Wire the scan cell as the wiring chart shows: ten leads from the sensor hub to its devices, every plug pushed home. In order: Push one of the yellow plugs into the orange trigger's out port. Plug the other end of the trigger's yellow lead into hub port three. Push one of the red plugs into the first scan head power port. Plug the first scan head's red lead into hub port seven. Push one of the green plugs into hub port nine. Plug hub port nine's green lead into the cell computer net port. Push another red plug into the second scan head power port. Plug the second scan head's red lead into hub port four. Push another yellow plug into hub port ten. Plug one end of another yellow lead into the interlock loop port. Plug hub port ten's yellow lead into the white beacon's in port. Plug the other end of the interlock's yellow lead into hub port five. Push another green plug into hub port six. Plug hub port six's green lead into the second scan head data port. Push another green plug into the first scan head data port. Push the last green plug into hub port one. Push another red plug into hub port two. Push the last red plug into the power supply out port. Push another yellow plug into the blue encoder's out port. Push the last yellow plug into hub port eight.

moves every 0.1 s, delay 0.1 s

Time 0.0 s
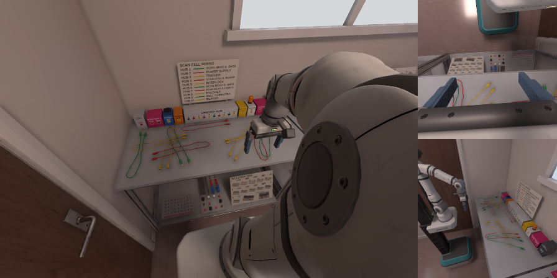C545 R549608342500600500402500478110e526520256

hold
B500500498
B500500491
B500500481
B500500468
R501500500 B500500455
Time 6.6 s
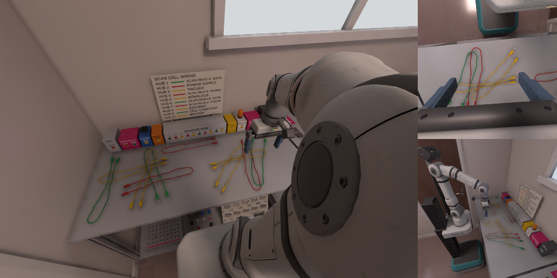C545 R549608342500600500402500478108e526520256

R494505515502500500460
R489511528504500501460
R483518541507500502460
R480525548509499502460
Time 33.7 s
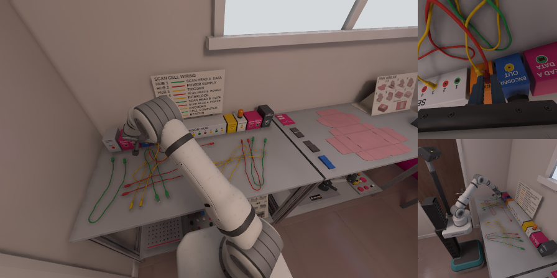C545 R407665405496583555400498497011e465563323

R438510486501486499500
R441514488501489499500
R448516491500493500500
R465516496500496500500
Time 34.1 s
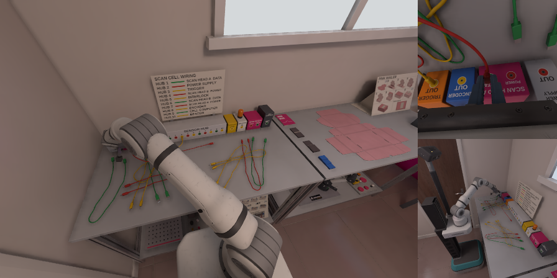C545 R378671399488583555402500478011e454578321

R481514501
R493508503
hold
hold
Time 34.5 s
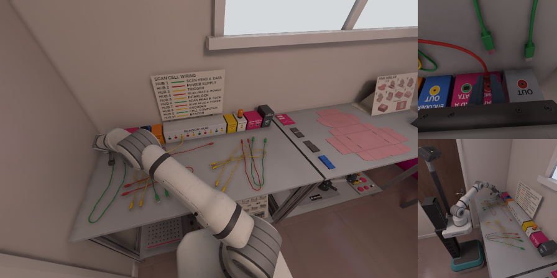C545 R373675399487583555403500476011e451585321

hold
hold
R499500504
R499500507
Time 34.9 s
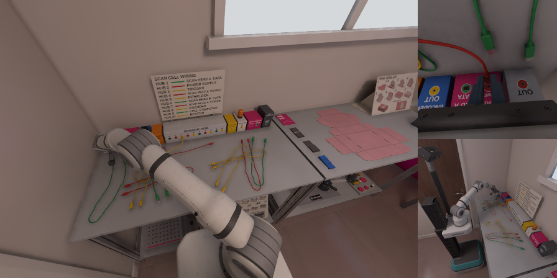C545 R373675399487583555403500477011e451585321

R499500508500501501500
R499500508
R498500507
R498500507
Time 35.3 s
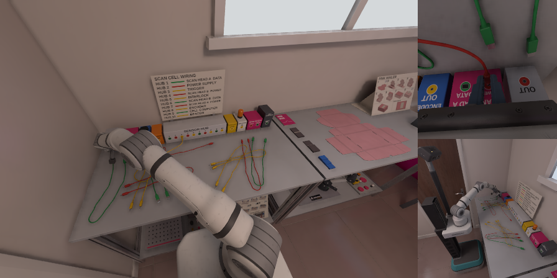C545 R372675403486583555403499477011e450588323

R498499507
R499499509
R498499511
R498499512
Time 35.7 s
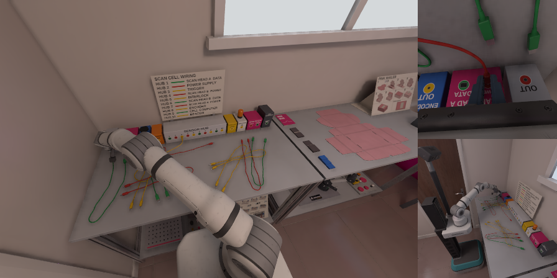C545 R372675405487583554403499477011e450591325

R498499511
hold
R500499503
R501499499
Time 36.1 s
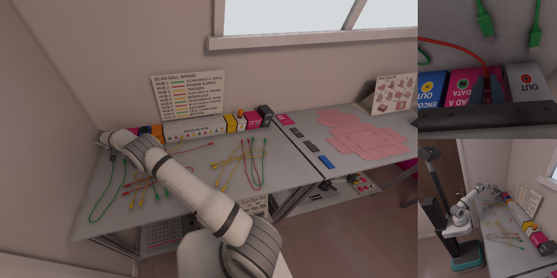C545 R371675406487584553403499477011e450591325

R501499498
R501499498501500500500
hold
hold
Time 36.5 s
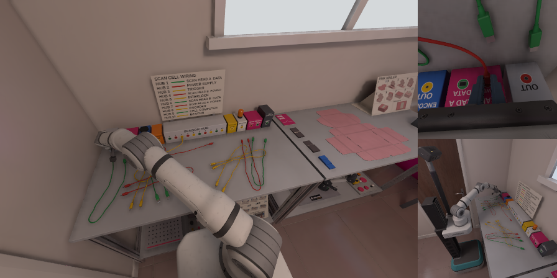C545 R372675405486582555403499477011e450590324

R501499498500500500517
hold
hold
hold
hold
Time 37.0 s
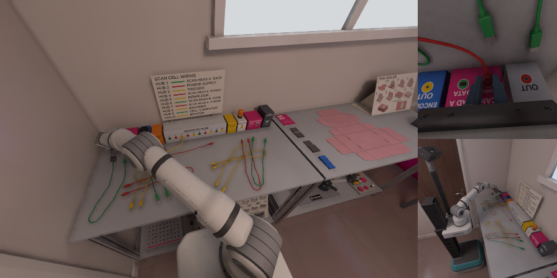C545 R372675405486582555403499477026e450589324

hold
R503495500
R507486499
R520479500499504500500
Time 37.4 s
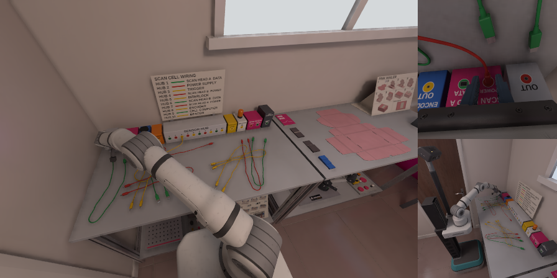C545 R373673405486582555403499477028e452586324

R539476502498510499500
R553478504497515499500
R559484505497518500500
R561490506497520500500
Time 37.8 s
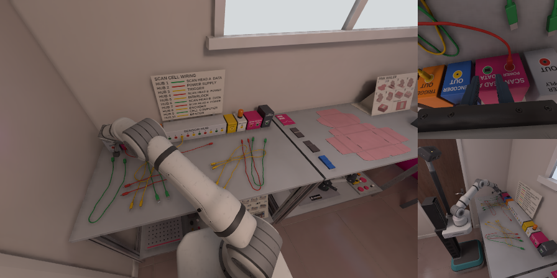C545 R390664406495584554400499493028e460571324

R562493507496520499500
R562495508496520500500
R562497508496520500500
R561499507496520500500
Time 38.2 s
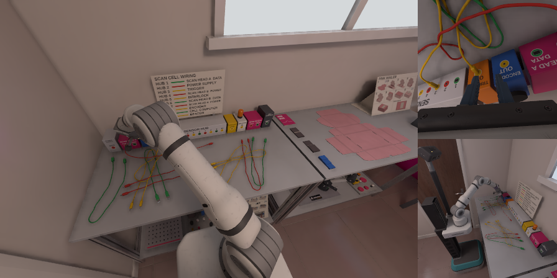C545 R417661409510587549403499522028e470561326

R561500507496520501500
R561501508497520501500
R561502508497520501500
R559503508497519501500
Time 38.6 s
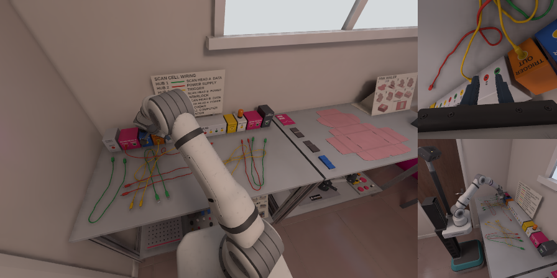C545 R443661413522589540413499550028e481556331

R559504508497519502500
R560504508497520502500
R560505507497520502500
R558507508498519502500
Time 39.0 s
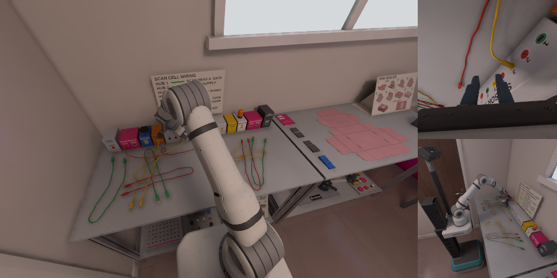C545 R469663416529592528432499573028e492554336

R557509508498519503500
R556511507498519503500
R553512507498519502500
R541513506499515502500
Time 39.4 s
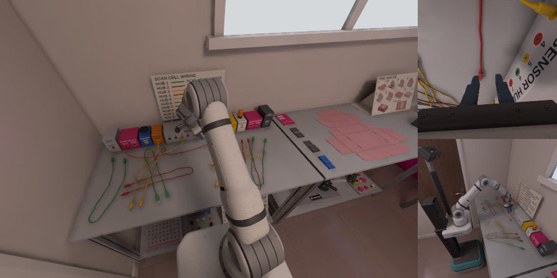C545 R494667419531594516456499590028e503555342

R526512504500507501500
R513509501500502500500
R504504500
hold
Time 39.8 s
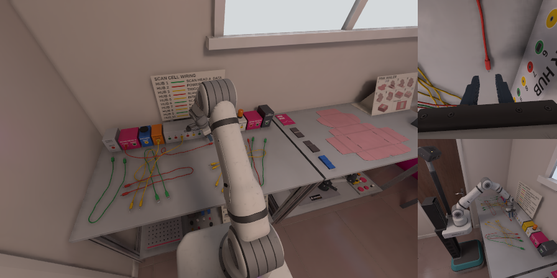C545 R504672421531594512465500594028e506557345

hold
hold
R501503501500499500500
R501508502500498499500
R501514502500498499500
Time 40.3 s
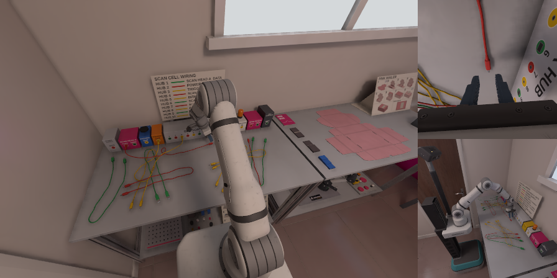C545 R504673421531594512464500593028e506558346

R500518502500498500500
R501520501
R501519501500499500500
R500514500
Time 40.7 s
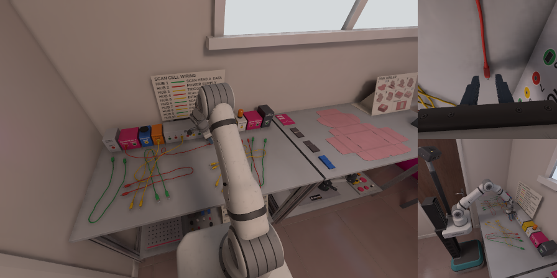C545 R504681422531594513462500593028e505563349

R500508500
R500503499
hold
hold
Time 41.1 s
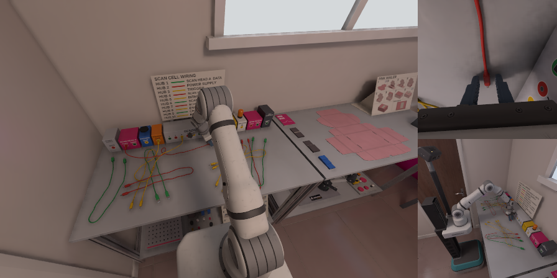C545 R504684422531594513462500592028e505564350

R500500500500500500472
hold
hold
hold
hold
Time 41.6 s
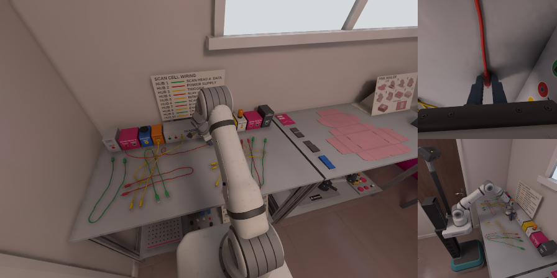C545 R504684422531594513462500592012e505564350

hold
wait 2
R499491500500498500500
R499483501500494500500
R498481502500484500500
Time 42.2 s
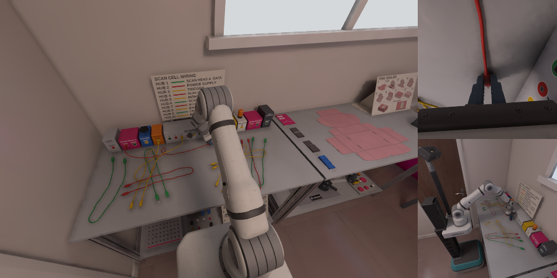C545 R504682422531594514459500591011e505562348

R496484503500475500500
R495488504501470499500
R496491504501469499500
R496493504500470500500
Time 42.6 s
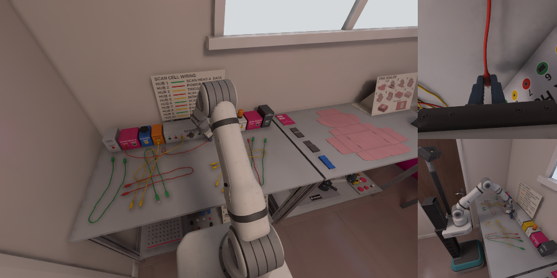C545 R502676423524594525428500570011e507555344

R496494504500470500500
R495496504501471500500
R495496504501473500500
R496497504500475500500
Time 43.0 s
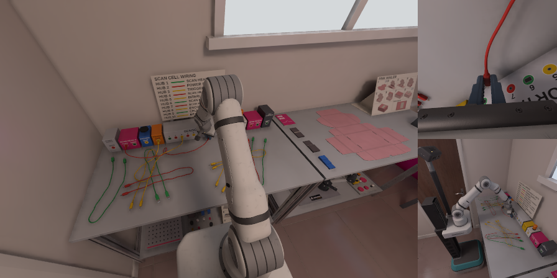C545 R500674425511593534405500533011e511552342

R496499504500476500500
R496500504500477500500
R497500504500479500500
R497501503500482500500
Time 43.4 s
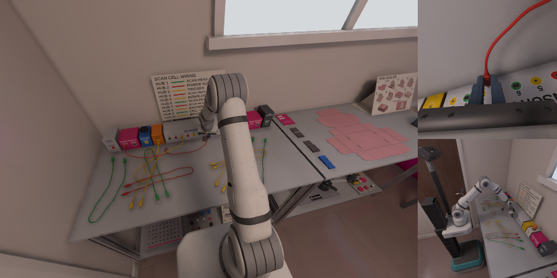C545 R499673427499593536400500498011e514552342

R497503503501484500500
R497505505501489500500
R497506505500494500500
R498504503
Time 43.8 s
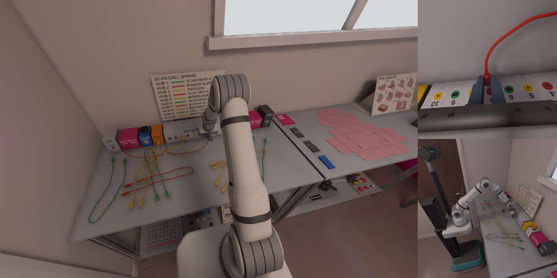C545 R498675429492593536402500479011e514553344

R499502501
hold
hold
R499500503500499500500
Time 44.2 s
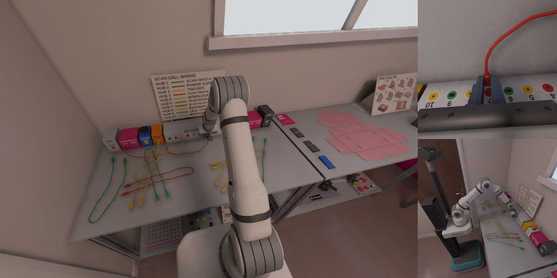C545 R497676430492593536403500478011e514554345

R498500507
R498500508
R498500508
R498499507
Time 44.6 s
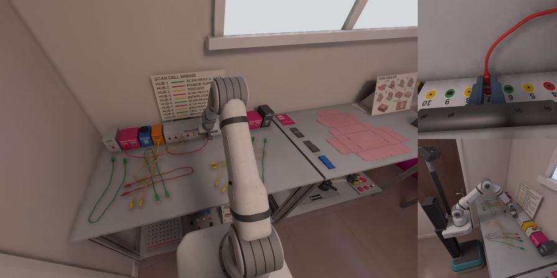C545 R496676432492593535403500477011e514556346

R498499507
R498500507
R498500509
R497500511
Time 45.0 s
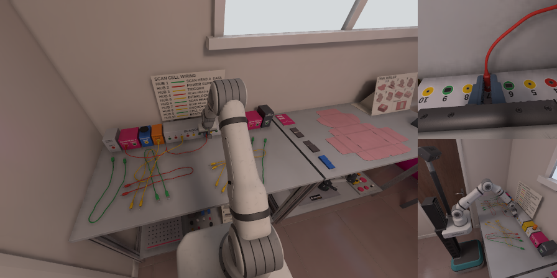C545 R496676435492593535403500477011e514558348

R497500512
R497500511
R498500507
R499500503
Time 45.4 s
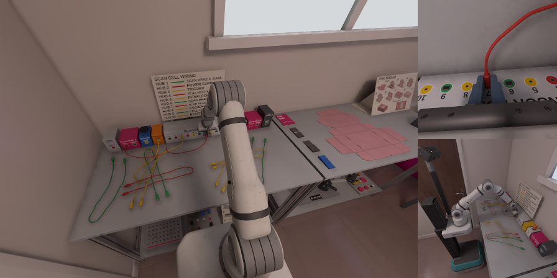C545 R495676437492594534403500477011e513559349

R500500499
R500500498
hold
hold
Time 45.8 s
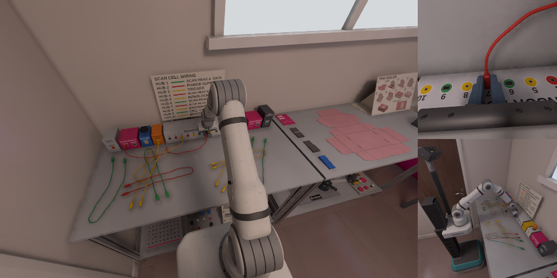C545 R495676436492593536403500477011e514558347

R500500498500500500517
hold
hold
hold
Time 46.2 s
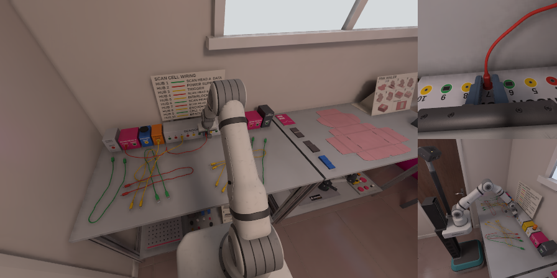C545 R495676435492593536403500477026e514557347

hold
hold
R503494499
R506485498
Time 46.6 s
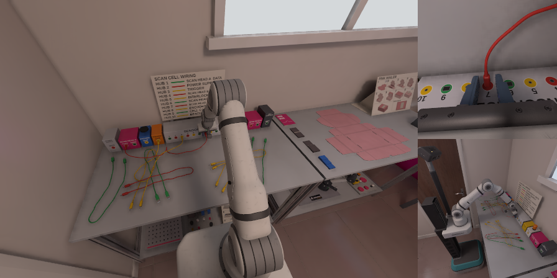C545 R496675435492593536403500477028e514557347

R518476496500502500500
R536472496499506500500
R552475496499510500500
R559482497499512500500
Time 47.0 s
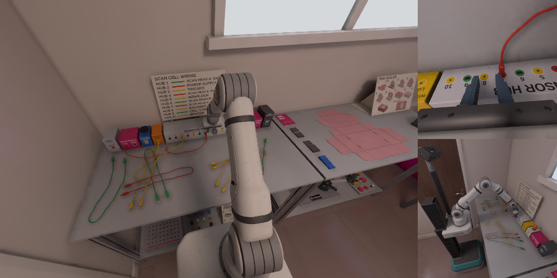C545 R510664434494593536401500485028e521550342

R561490498500513500500
R562495499500513499500
R563499499499513499500
R563502500499513500500
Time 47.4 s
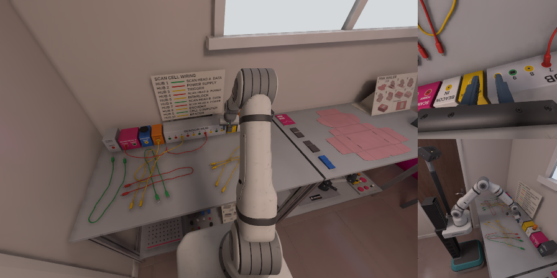C545 R537662433502593536400500504028e532547340

R563505500499514500500
R563507500500514500500
R560511500500513500500
R556515500499512499500
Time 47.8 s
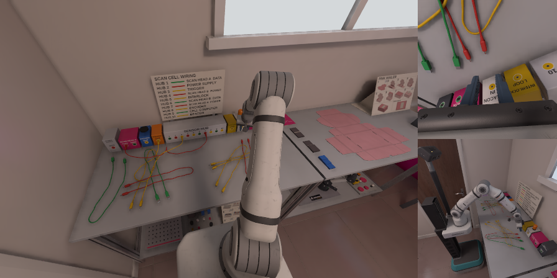C545 R564665433508594534403499524028e544551342

R544516501499510499500
R527515500500506500500
R512511500
R504505500
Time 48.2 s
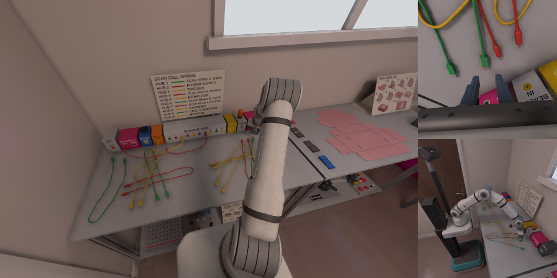C545 R577671433511594532406499534028e551556345

hold
hold
hold
hold
R499503499500499499496
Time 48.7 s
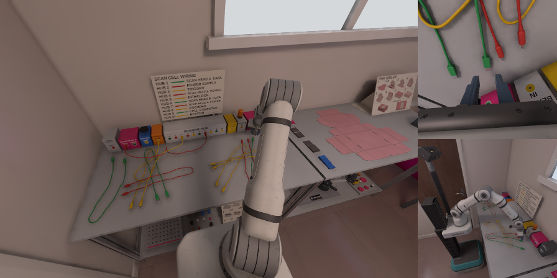C545 R577672433511594532406500534028e551556345

R499508498500498499500
R500514498500498500500
R500519499500498500500
R500521499
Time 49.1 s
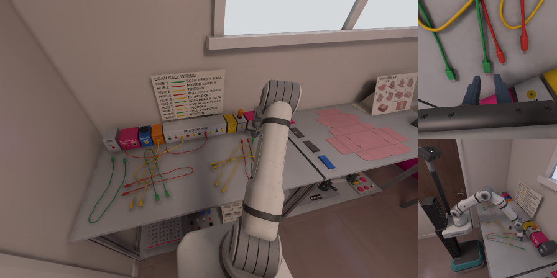C545 R577677433511594533405500531024e551559347

R500520499
R500514500
R500509500
hold
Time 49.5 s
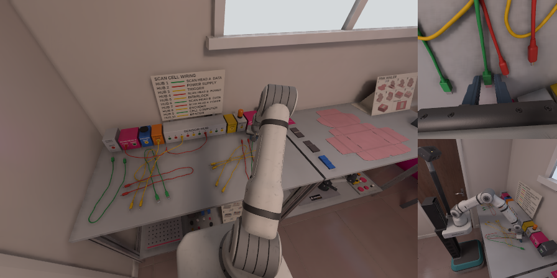C545 R577684432511594533405501530024e552563350

hold
R500499500500500500476
R500500500
hold
hold
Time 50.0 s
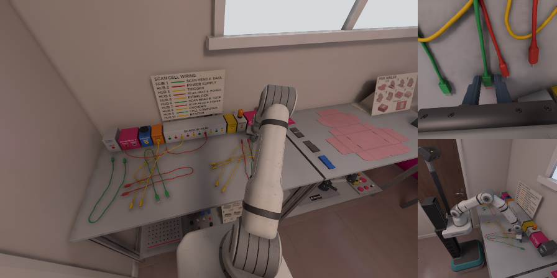C545 R577684432511594533405501530019e552563350

hold
hold
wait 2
R498489499
R494477499500499500500
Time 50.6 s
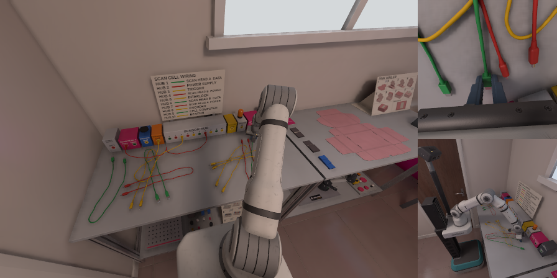C545 R577684432511594533405501530014e552562349

R481466498501495500500
R466461497502491500500
R453466496502487500500
R445477496503484500500
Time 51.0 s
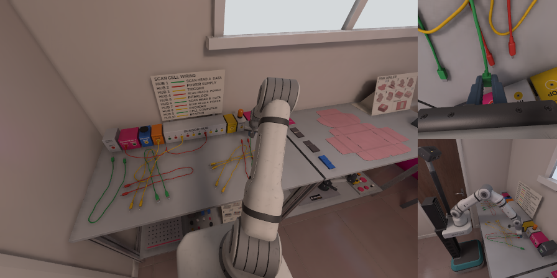C545 R566669432508593536402500521014e545551342

R440489498503482500500
R439496499503482500500
R438502500503483500500
R440509501503484501500
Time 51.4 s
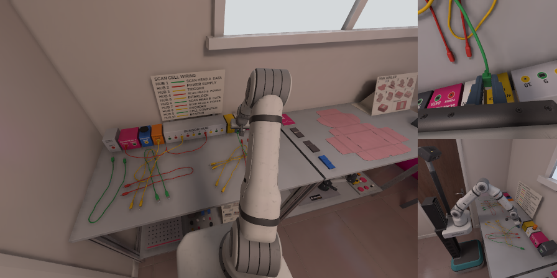C545 R537665431498591541400501492014e534547340

R446518503502486501500
R454523506502490501500
R470521508501495501500
R485516506
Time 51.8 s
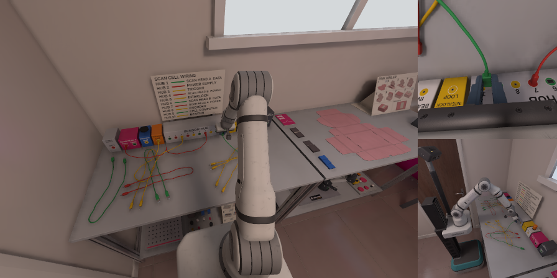C545 R519673432491590542403501478014e526552345

R495509503
hold
hold
hold
